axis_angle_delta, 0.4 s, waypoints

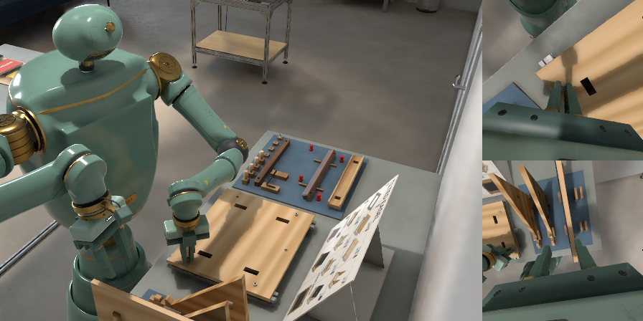R 472 -279 315, 26 5 -97, 27 -96 2, 45. L 374 5 50, -1 0 -100, 56 83 -1, 9. Base. Camera 1084 -680 1037, -51 65 -56, 78 63 2

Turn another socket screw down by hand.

right position: 0.0 0.0 0.0
left position: 0.0 0.0 0.1; rotation: -0.01 0.00 -1.00 37.1; gripper: 0.6
base: 0.0 0.0 0.0
